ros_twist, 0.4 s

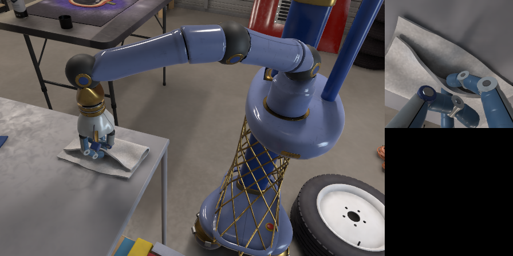R 465 -479 977, -2 0 -100, 2 -100 0, 14, tips 0 27 98, 7 1 141, -11 3 143. Camera 914 -133 1535, -74 -17 -65, -28 96 7

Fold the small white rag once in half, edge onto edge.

twist: {linear: {x: 0.040, y: -0.002, z: -0.002}, angular: {x: 0.00, y: -0.04, z: 0.00}}
gripper: {position: 0.001}
thumb: {thumb_x: 0.000, thumb_y: 0.000, thumb_z: 0.002}
index: {index_x: 0.000, index_y: 0.000, index_z: 0.000}
middle: {middle_x: 0.000, middle_y: 0.000, middle_z: 0.000}
